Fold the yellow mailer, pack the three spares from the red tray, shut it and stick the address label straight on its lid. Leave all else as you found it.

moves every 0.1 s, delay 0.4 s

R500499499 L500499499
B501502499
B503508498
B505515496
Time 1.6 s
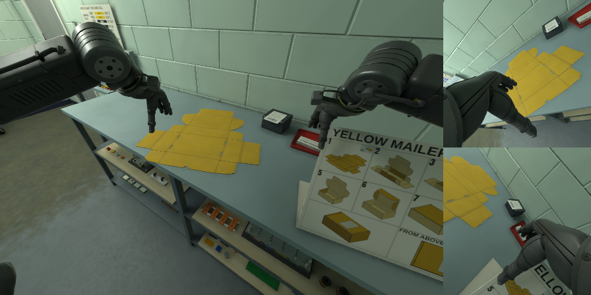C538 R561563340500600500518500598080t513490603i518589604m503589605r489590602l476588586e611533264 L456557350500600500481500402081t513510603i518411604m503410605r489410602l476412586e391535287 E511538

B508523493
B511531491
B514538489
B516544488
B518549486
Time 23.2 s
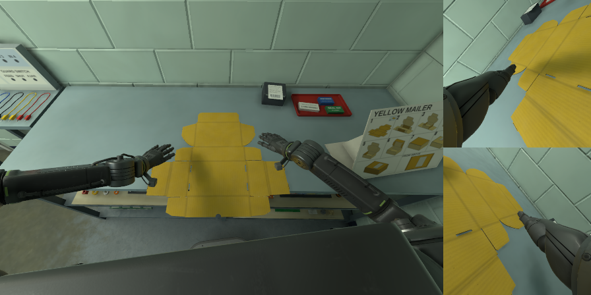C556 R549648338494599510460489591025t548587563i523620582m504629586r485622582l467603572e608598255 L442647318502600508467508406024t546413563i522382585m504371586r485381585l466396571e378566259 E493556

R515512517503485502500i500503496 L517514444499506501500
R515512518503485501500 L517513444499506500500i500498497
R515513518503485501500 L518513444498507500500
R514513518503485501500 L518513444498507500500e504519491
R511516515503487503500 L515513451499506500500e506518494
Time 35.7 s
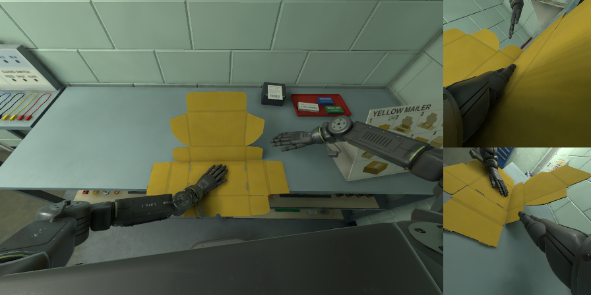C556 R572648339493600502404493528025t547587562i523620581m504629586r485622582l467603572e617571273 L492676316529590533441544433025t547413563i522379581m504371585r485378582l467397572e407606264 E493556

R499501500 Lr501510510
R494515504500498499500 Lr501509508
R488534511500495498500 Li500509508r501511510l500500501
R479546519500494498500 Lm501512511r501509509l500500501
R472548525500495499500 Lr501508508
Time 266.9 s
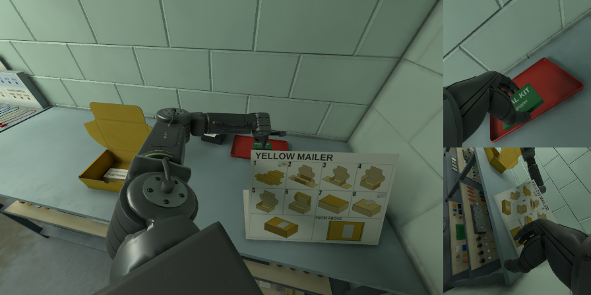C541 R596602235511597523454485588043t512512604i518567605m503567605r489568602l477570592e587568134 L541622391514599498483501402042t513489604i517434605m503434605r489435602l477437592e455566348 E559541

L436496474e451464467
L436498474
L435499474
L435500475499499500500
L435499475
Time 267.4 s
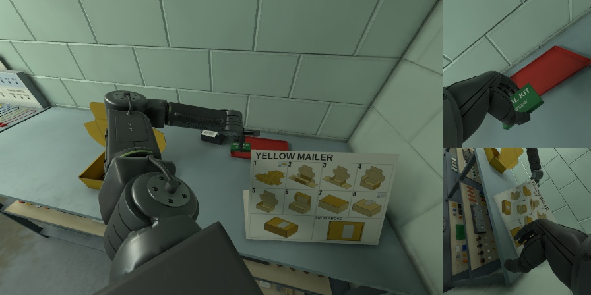C541 R596602235511597523454485588043t512512604i518567605m503567605r489568602l477570592e587568134 L512616380514599498482501402042t512489604i518434605m503434605r490435602l478437592e432549337 E559541

L436499475
L436499475
L436500476
L435500477
L434500480
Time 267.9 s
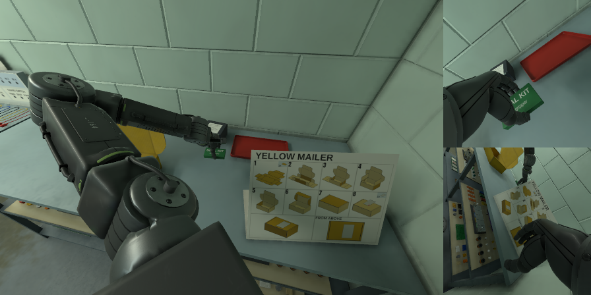C541 R596602235511597523454485588043t512512604i518567605m503567605r489568602l477570592e588568134 L485616369514599498483501401042t512489604i518434605m503434605r490435602l478437592e416534318 E559541

L433499484
L433499489
L435499494t501475494r500504500l499500500
L448500498500499501500
L463500501
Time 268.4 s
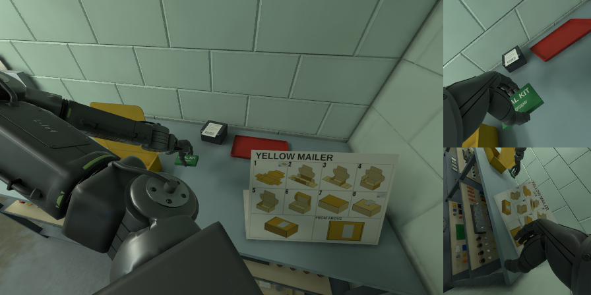C541 R596602236511597523454485588043t512512604i518567605m503567605r489568602l477570592e588568135 L457617360515599498483500401042t512489604i518434605m503434605r490435602l478437592e409524297 E559541

L474500502
L478500501499500501500
L479500501
L480499501500500500500
L473499503
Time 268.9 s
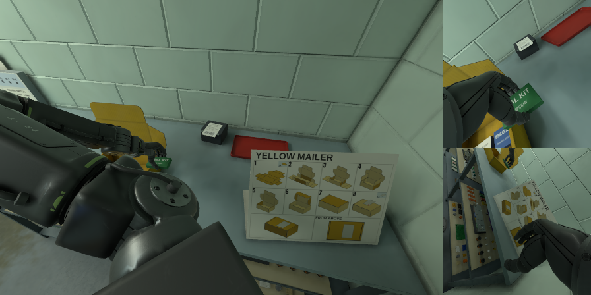C541 R596602236511597523454485588043t512512604i518567605m503567605r489568602l477570592e588568135 L437617359514599498484500401042t512489604i518434605m503434605r490435603l477437592e411518291 E559541

L458499506e505497509
L444500508e506498516
L436500510500499501500e505503520
L433500510e502509520
L433500510e499515520
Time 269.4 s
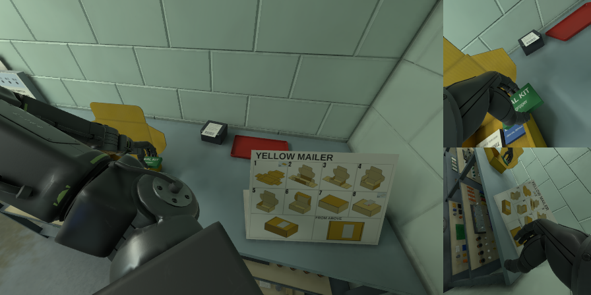C541 R596602236511597523454485588043t512512604i518567605m503567605r489568602l477570592e588568135 L427616360514599498484500401042t512489604i518434605m503434605r490435603l477437592e412516292 E559541

L436503509t501475495l500502500
L441512509
L453525507
L472540504e485546508
L488548502e486545504
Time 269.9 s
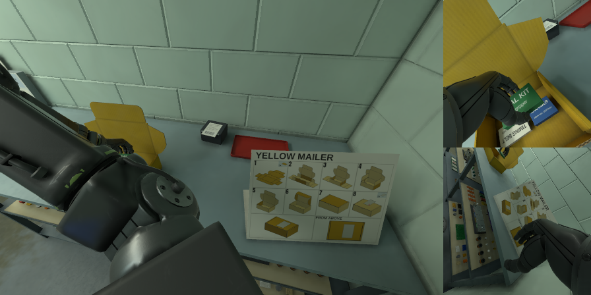C541 R596602236511597523454485588043t512512604i518567605m503567605r489568602l477570592e588568135 L399616364514599497484500401042t512489604i518434605m503434605r490435603l477437592e413520301 E559541

L497549500e489542503
L501541500
L502529500
L501517500
hold
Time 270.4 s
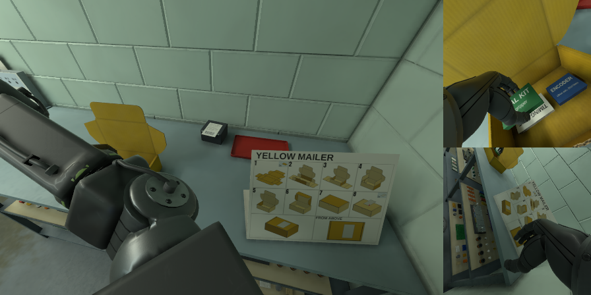C541 R596602235511597523454485588043t512512604i518567605m503567605r489568602l477570592e588568135 L384632366514599497484500401042t512489604i518434605m503434605r490435603l477438592e408539306 E559541

Lt500486498i500507499m500505499r500502499
Lt500499500i500501500m500501500r500501500
Lt500501500i500499500m500499500r500499500l500499500
Lt500501500i500498500m500498500r500498500l500498500
Lt500501500i500498500m500497500r500497500l500497500
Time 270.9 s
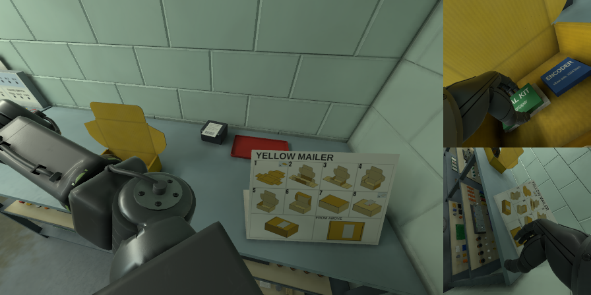C541 R596602235511597523454485588043t512512604i518567605m503567605r489568602l477570592e588568135 L384640367514599498484500401042t512489604i518434605m503434605r490435603l477438592e407545306 E559541

Lt500502500i500497500m500497500r500497500l500496500
Lt500505500i500495500m500495500r500494500l500491500
Lt500503500i500496500
Lt500501500
hold
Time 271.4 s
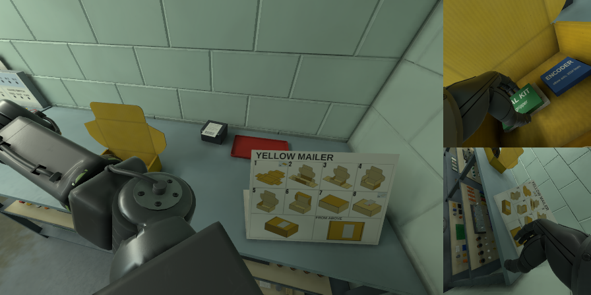C541 R596602236511597523454485588043t512512604i518567605m503567605r489568602l477570592e588568135 L384640367513599498484500401048t512492604i518432605m503432605r489432602l477436592e407545307 E559541

Lt500499500
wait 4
L501500498
hold
hold
hold
L500490500
L500478500
